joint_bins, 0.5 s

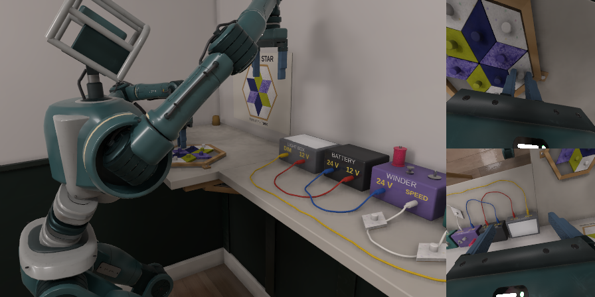R joints 134 12 -103 49 -54 115 -139, 488 -110 298, 0 0 -100, 0 100 0, 110. L joints 106 64 -92 128 -76 96 -113, 343 236 28, 0 0 -100, -3 100 0, 19. Torso joints 245. Base. Camera -94 -894 373, 46 84 -29, 87 -49 -3

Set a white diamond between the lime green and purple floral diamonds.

128 128 128 128 128 128 128 255 131 127 131 126 133 132 128 61 128 128 128 128
